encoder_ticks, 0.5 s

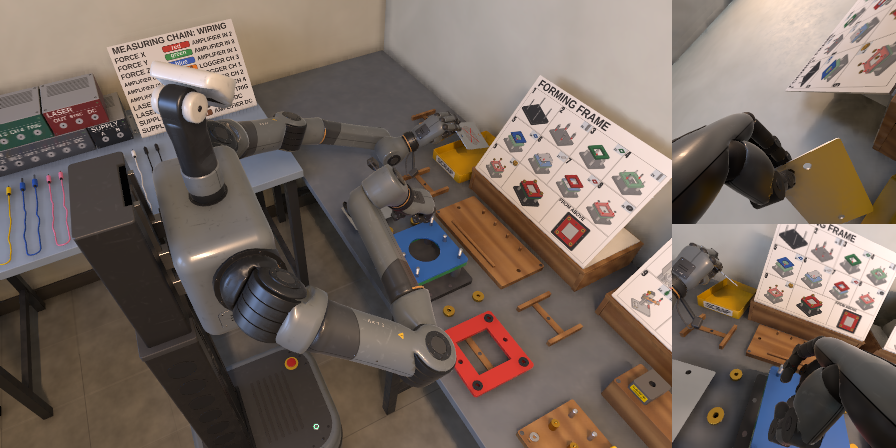R joints 51 38 -59 126 30 -93 97, 503 29 155, 0 26 -96, 99 -15 -4, 13, tips 17 26 107, 26 67 109, 6 44 75, -13 40 67. L joints 51 43 -65 36 -105 -46 168, 824 307 138, 96 10 -25, -27 29 -92, 0, tips 17 -39 121, 24 -49 124, 6 -52 123, -13 -48 121. Torso joints 604. Base. Camera 37 -649 1014, 25 63 -74, 92 -40 -3
2623,2480,1375,3483,2385,988,3149,13,17,26,107,26,67,109,6,44,75,-13,40,67,2630,2541,1313,2463,857,1525,3959,0,17,-39,121,24,-49,124,6,-52,123,-13,-48,121,604,0,0,2048

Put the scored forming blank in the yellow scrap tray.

2697,2343,1316,3383,2365,956,3204,13,18,26,108,26,67,109,6,44,75,-13,40,67,2709,2501,1096,2378,1056,1570,3970,0,24,-68,107,22,-25,109,6,-37,113,-13,-48,121,605,0,0,2048
